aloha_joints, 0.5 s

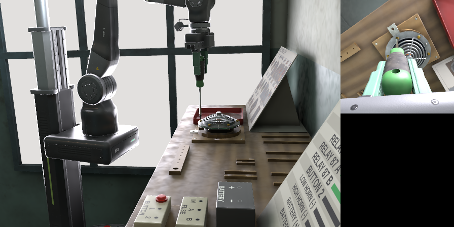R joints 0 20 80 0 79 -166, 508 -65 224, 0 0 -100, 24 97 0, 31. Torso joints 424. Base. Camera 893 -1253 378, -38 90 -23, 92 38 -4
[-0.003, 0.356, 1.405, -0.004, 1.380, -2.898, 0.29, 0.424, 0.000, 0.000, 0.000]

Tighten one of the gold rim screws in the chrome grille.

[0.000, 0.359, 1.421, -0.005, 1.360, -2.295, 0.20, 0.424, 0.000, 0.000, 0.000]
